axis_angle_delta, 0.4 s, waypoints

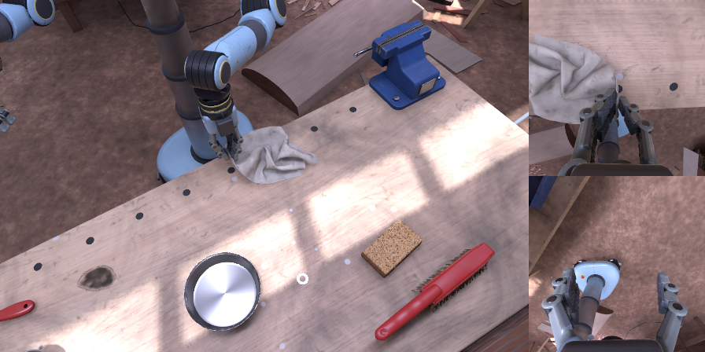R 515 -241 980, 0 0 -100, 0 -100 0, 104. L 449 373 942, 12 4 -99, 66 -75 5, 2. Camera 880 651 1626, -49 -22 -85, -28 96 -9

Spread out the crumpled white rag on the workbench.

right position: 0.1 0.0 0.0; rotation: -0.19 -0.98 0.09 0.1
left position: 0.0 -3.4 8.8; rotation: 0.07 -0.77 -0.63 13.3; gripper: 0.0
